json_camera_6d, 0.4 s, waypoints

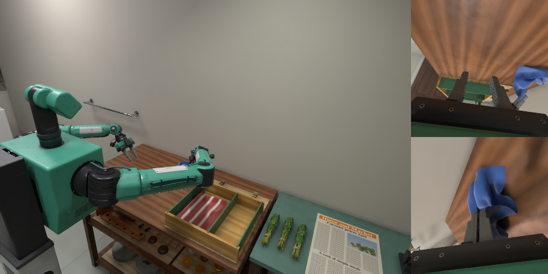R -84 165 1591, -29 35 89, 21 93 -29, 2. L -456 130 1489, 52 85 3, 50 -33 80, 40. Base. Camera 912, 5 -91 -41
{"right": {"position": [-0.084, 0.165, 1.591], "rotation": [0.934, -0.104, 0.341, 0.210, 0.933, -0.293], "gripper": 0.002}, "left": {"position": [-0.456, 0.130, 1.489], "rotation": [-0.691, 0.401, 0.601, 0.502, -0.332, 0.798], "gripper": 0.040}, "base": [0.000, 0.000, 0.000]}

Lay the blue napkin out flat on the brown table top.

{"right": {"position": [-0.130, 0.086, 1.458], "rotation": [0.991, 0.133, -0.002, -0.114, 0.845, -0.522], "gripper": 0.001}, "left": {"position": [-0.456, 0.130, 1.489], "rotation": [-0.691, 0.401, 0.601, 0.502, -0.332, 0.798], "gripper": 0.040}, "base": [0.000, 0.000, 0.000]}
